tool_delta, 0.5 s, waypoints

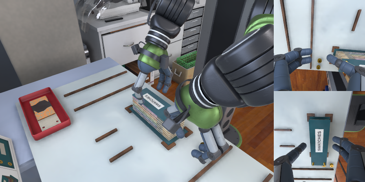R 34 340 442, 0 100 0, 74 0 68, 69, tips 0 -44 145, 12 43 146, -12 43 147. L 101 342 259, 0 100 0, -59 0 81, 34, tips 0 26 129, 12 -25 131, -12 -25 131. Base. Camera 446, -2 60 80, 100 3 0

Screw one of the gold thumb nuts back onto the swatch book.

R511502500499500493501t500500500i500500500m500500500 L500500500500500500501t500501500i500500500m500500500 B500500500
